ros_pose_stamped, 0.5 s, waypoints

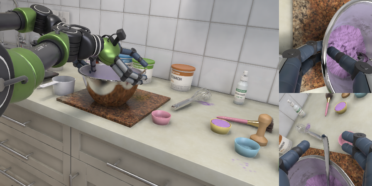R 708 -143 153, 54 -70 -46, -83 -35 -43, 55, tips 0 -37 146, 12 36 147, -12 36 147. L 747 86 106, 44 -38 -82, -10 -92 37, 0, tips 0 11 145, 12 -4 145, -12 -5 146. Camera 101 -451 318, 84 43 -33, 48 -87 10
right_pose: {position: {x: 0.7077, y: -0.1435, z: 0.1527}, orientation: {x: 0.646, y: -0.560, z: 0.508, w: 0.104}}
right_gripper: {position: 0.0554}
right_thumb: {thumb_x: 0.0000, thumb_y: -0.0366, thumb_z: 0.1457}
right_index: {index_x: 0.0115, index_y: 0.0358, index_z: 0.1466}
right_middle: {middle_x: -0.0115, middle_y: 0.0360, middle_z: 0.1467}
left_pose: {position: {x: 0.7473, y: 0.0858, z: 0.1062}, orientation: {x: 0.953, y: -0.004, z: 0.230, w: 0.196}}
left_gripper: {position: 0.0000}
left_thumb: {thumb_x: 0.0000, thumb_y: 0.0109, thumb_z: 0.1448}
left_index: {index_x: 0.0115, index_y: -0.0042, index_z: 0.1452}
left_middle: {middle_x: -0.0115, middle_y: -0.0053, middle_z: 0.1457}

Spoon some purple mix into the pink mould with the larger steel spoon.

right_pose: {position: {x: 0.7055, y: -0.1452, z: 0.1521}, orientation: {x: 0.649, y: -0.447, z: 0.614, w: -0.038}}
right_gripper: {position: 0.0314}
right_thumb: {thumb_x: 0.0000, thumb_y: -0.0236, thumb_z: 0.1458}
right_index: {index_x: 0.0115, index_y: 0.0231, index_z: 0.1467}
right_middle: {middle_x: -0.0115, middle_y: 0.0233, middle_z: 0.1467}
left_pose: {position: {x: 0.7473, y: 0.0857, z: 0.1065}, orientation: {x: 0.954, y: -0.010, z: 0.228, w: 0.195}}
left_thumb: {thumb_x: 0.0000, thumb_y: 0.0037, thumb_z: 0.1416}
left_index: {index_x: 0.0115, index_y: 0.0017, index_z: 0.1424}
left_middle: {middle_x: -0.0115, middle_y: 0.0021, middle_z: 0.1423}
